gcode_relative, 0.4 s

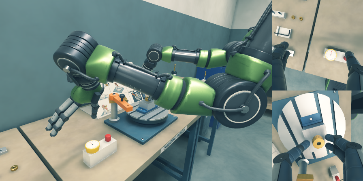R 612 113 136, -17 1 -99, -99 3 17, 35, tips 0 -27 146, 12 26 147, -12 25 147. L 510 535 181, 37 22 -90, 26 -96 -13, 126, tips 0 75 145, 12 -74 147, -12 -74 147. Base. Camera 72 688 427, 70 -64 -31, -66 -75 3

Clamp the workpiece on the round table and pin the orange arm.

T1 G91 G1 X-1.6 Y0.2 Z0.0
